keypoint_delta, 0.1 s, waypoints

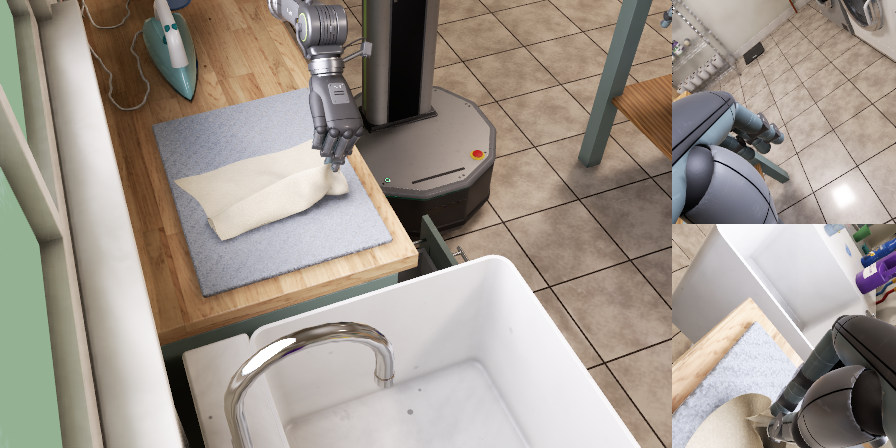R -31 926 1017, -23 97 -11, 43 0 -90, 0, tips 14 47 149, 19 63 150, 8 53 74, -12 51 67, -26 50 60. L 705 873 1314, 0 100 0, -34 0 94, 114, tips 18 13 147, 25 -124 148, 5 -124 149, -15 -125 145, -33 -123 122. Camera 1879, -2 73 68, 100 3 0

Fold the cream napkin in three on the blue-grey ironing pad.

R499501500t505517495i502488496m500500500r500500500l500500500 L499500500
